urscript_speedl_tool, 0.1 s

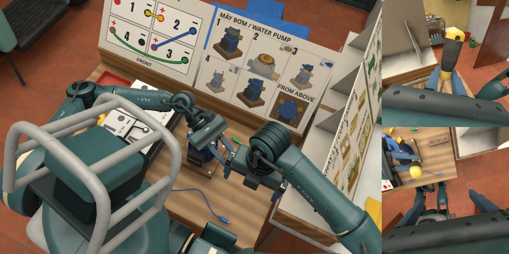R 167 791 330, 0 100 0, 88 0 -47, 110. L 139 916 459, 64 38 -67, -77 27 -58, 26. Base. Camera 1163, 3 85 52, 100 -3 0

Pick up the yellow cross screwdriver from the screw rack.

speedl(in_tool([0.000, 0.000, 0.000, 0.00, 0.00, 0.00]), a=5) # right
rq_move(0) # right
speedl(in_tool([0.018, -0.011, -0.013, 0.38, 0.36, -0.37]), a=5) # left
rq_move(255) # left
set_base([0.000, 0.000, 0.00])
